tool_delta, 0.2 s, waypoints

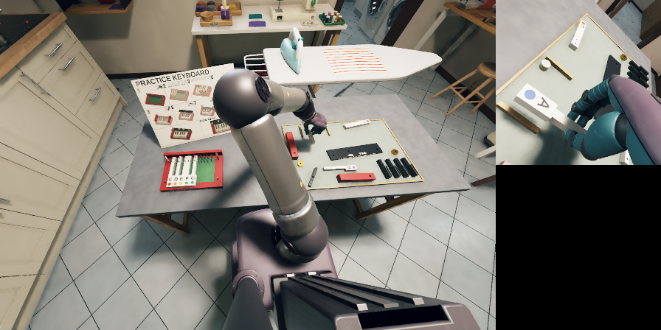R 290 586 514, 4 100 0, 98 -4 18, 8, tips 15 34 124, 23 58 125, 6 57 125, -10 43 56, -22 42 51. Base. Head -4 60. Camera 667, 0 87 50, 100 0 0

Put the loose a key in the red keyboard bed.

R491437483501500457492t501511497i499495498m500496498r499500500l500500500 B500500500
